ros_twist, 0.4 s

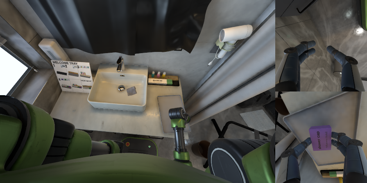R 328 -290 871, 12 -5 -99, 7 100 -4, 47, tips 0 -32 145, 12 32 146, -12 32 146. L 47 479 743, 0 34 -94, -51 -81 -30, 30, tips 0 24 145, 12 -23 146, -12 -23 146. Base. Camera 96 7 1692, 49 5 -87, 9 -100 0

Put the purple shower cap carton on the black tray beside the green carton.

right_twist: {linear: {x: 0.180, y: -0.035, z: 0.002}, angular: {x: 0.09, y: -0.46, z: -0.86}}
right_gripper: {position: 0.032}
right_thumb: {thumb_x: 0.000, thumb_y: 0.000, thumb_z: 0.000}
right_index: {index_x: 0.000, index_y: 0.006, index_z: 0.000}
right_middle: {middle_x: 0.000, middle_y: 0.004, middle_z: 0.000}
left_twist: {linear: {x: 0.000, y: 0.000, z: 0.000}, angular: {x: 0.00, y: 0.00, z: 0.00}}
left_gripper: {position: 0.030}
left_thumb: {thumb_x: 0.000, thumb_y: 0.000, thumb_z: 0.000}
left_index: {index_x: 0.000, index_y: 0.000, index_z: 0.000}
left_middle: {middle_x: 0.000, middle_y: 0.000, middle_z: 0.000}
cmd_vel: {linear: {x: 0.000, y: 0.000}, angular: {z: 0.000}}
